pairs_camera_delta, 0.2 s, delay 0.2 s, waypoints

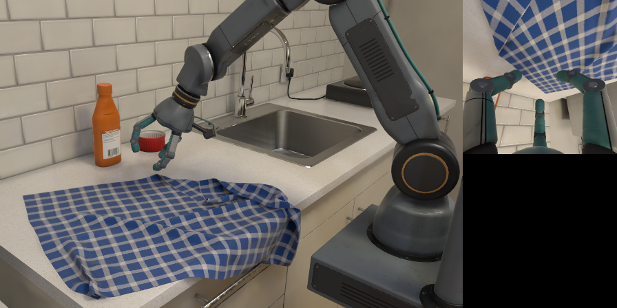R -184 3 1062, -51 79 33, -45 8 -89, 64, tips 0 -42 147, 34 20 146, -34 20 147. Camera 1412, 5 -93 -36

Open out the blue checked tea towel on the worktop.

position x=+103 y=+15 z=+30 rotation rx=+1.1 ry=-10.5 rz=-13.4 grip=-1 thumb thumb_x=+0 thumb_y=+1 thumb_z=+0 index index_x=+0 index_y=+0 index_z=+0 middle middle_x=-1 middle_y=+0 middle_z=+0
